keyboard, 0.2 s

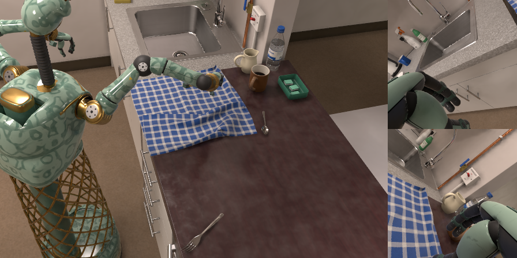R 143 1051 1239, 18 95 24, 40 -30 87, 38, tips 13 14 104, 18 65 105, 4 65 105. L -481 1070 1459, 0 100 0, -62 0 -78, 22, tips 13 -22 105, 18 -57 106, 4 -57 106. Camera 1173, 4 72 69, 100 -5 0

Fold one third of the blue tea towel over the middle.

R> d7 f7 w4 k3 q5 l5 z2
